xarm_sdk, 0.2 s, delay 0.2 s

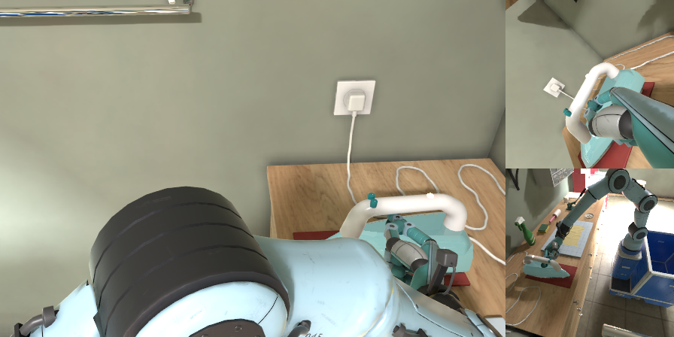R 753 456 98, -62 76 -18, 78 58 -22, 0, tips 39 93 112, 34 127 147, 6 48 76, -12 45 70, -26 44 65. Camera 515 -120 680, 5 80 -60, 100 -6 0
arm.set_servo_cartesian([753.3, 456.2, 98.4, -129.2, -73.2, 77.1])
arm.set_gripper_position(0)
arm.move_thumb(38.8, 93.2, 112.2)
arm.move_index(34.0, 126.7, 147.5)
arm.move_middle(6.2, 47.8, 75.9)
arm.move_ring(-11.9, 44.9, 69.7)
arm.move_little(-26.4, 44.3, 65.1)

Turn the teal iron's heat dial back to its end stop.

arm.set_servo_cartesian([754.3, 456.1, 96.5, -129.2, -73.2, 77.1])
arm.move_thumb(39.6, 92.6, 112.6)
arm.move_index(34.3, 131.9, 143.7)
arm.move_middle(6.2, 47.8, 75.8)
arm.move_ring(-12.0, 44.9, 69.6)
arm.move_little(-26.0, 44.6, 65.5)
